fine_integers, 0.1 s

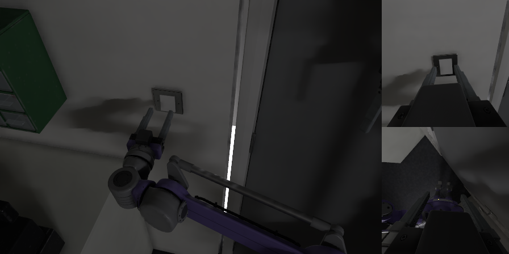R 350 -1 456, 0 0 -100, 0 -100 0, 80. L 721 340 352, 71 -71 0, -71 -71 0, 45. Camera 165 564 910, 60 -35 -72, -52 -85 -3
34968,-64,45556,-31414,1,2,8000,72105,34004,35175,17611,-7241,17603,4504

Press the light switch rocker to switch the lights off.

34991,-58,45553,-31417,2,-3,8000,69431,36606,35068,17599,-7240,17609,6344
